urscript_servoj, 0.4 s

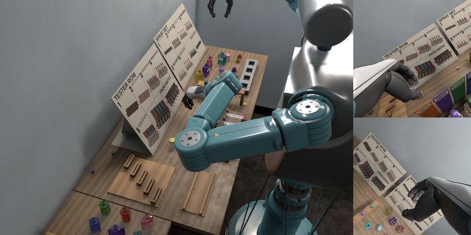R joints 78 77 -41 108 84 -85 17, 465 -401 398, 0 0 -100, 98 18 0, 36, tips 14 22 125, 24 73 126, 6 72 126. L joints 77 27 -84 129 31 -92 99, 426 18 219, 9 -22 -97, -100 0 -9, 23, tips 16 -28 125, 24 -66 125, 6 -66 126. Torso joints 335. Base. Camera 148 934 1030, 27 -69 -67, -93 -36 0
servoj([1.3592, 1.3466, -0.7207, 1.8785, 1.4665, -1.4915, 0.3018]) # right
rq_move(161) # right
set_thumb([0.014, 0.022, 0.125]) # right
set_index([0.024, 0.073, 0.126]) # right
set_middle([0.006, 0.072, 0.126]) # right
servoj([1.3422, 0.4759, -1.4745, 2.2479, 0.5371, -1.6067, 1.7348]) # left
rq_move(193) # left
set_thumb([0.016, -0.028, 0.125]) # left
set_index([0.024, -0.066, 0.125]) # left
set_middle([0.006, -0.066, 0.126]) # left
set_torso([0.335])
set_base([0.000, 0.000, 0.0000])

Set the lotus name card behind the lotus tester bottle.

halt
